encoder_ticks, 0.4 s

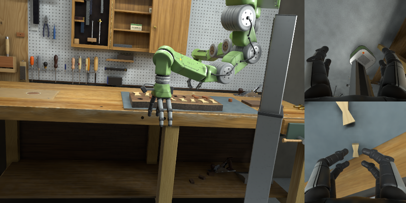R joints 51 38 28 21 33 -105 -19, 443 -644 950, -1 -1 -100, 100 2 -1, 32, tips 18 -24 147, 18 24 146, -18 24 147, -18 -24 146. L joints 51 -29 73 63 51 -137 132, 310 478 983, -1 0 -100, 65 -76 0, 126, tips 18 74 147, 18 -74 147, -18 -74 147, -18 74 147. Torso joints 836. Base. Camera -87 1599 1315, 35 -91 -22, -92 -38 8
2626,2475,2372,2288,2420,852,1834,32,18,-24,147,18,24,146,-18,24,147,-18,-24,146,2626,1717,2880,2764,2632,493,3544,126,18,74,147,18,-74,147,-18,-74,147,-18,74,147,836,0,0,2048

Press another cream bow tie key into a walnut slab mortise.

2626,2537,2272,2244,2372,961,1785,29,18,-22,147,18,22,147,-18,22,147,-18,-22,147,2626,1719,2874,2765,2629,499,3540,126,18,74,147,18,-74,147,-18,-74,147,-18,74,147,839,0,0,2048
